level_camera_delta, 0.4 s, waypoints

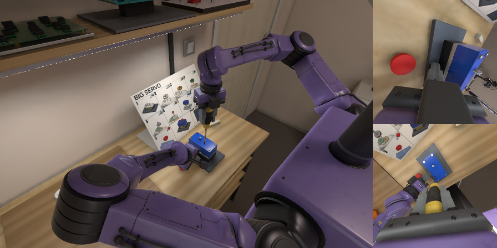R 78 414 475, 1 100 0, 93 -1 36, 30. L 49 634 459, 42 77 48, 52 -64 57, 0. Base. Camera 1523, 0 68 73, 100 -1 0

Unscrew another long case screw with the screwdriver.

R481500518501626500491 L500504500499500500501 B500500500
